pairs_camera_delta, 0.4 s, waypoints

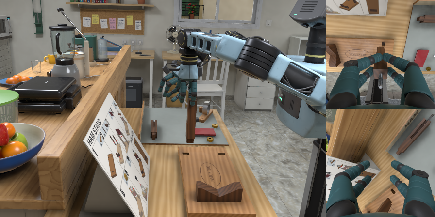R 18 -58 1262, -62 77 16, 60 32 74, 42, tips 19 -29 131, 19 29 131, -19 29 131, -19 -29 131. L 85 -28 1115, -3 95 31, -3 -31 95, 0, tips 19 10 127, 19 -4 125, -19 -20 131, -19 20 131. Base. Camera 573, 3 -95 -32

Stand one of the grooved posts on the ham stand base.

R: position x=-53 y=+49 z=+113 rotation rx=-13.0 ry=+35.2 rz=-18.2 grip=-1 thumb thumb_x=+0 thumb_y=+0 thumb_z=+0 index index_x=+0 index_y=+0 index_z=+0 middle middle_x=+0 middle_y=+0 middle_z=+0 ring ring_x=+0 ring_y=+0 ring_z=+0 | L: position x=+8 y=+26 z=+25 rotation rx=+0.3 ry=+0.6 rz=+0.1 thumb thumb_x=+0 thumb_y=-1 thumb_z=+0 index index_x=+0 index_y=+1 index_z=-1 middle middle_x=+0 middle_y=+20 middle_z=-8 ring ring_x=+0 ring_y=-20 ring_z=-8 | base forward=+0 left=+0 turn_left=+0.0
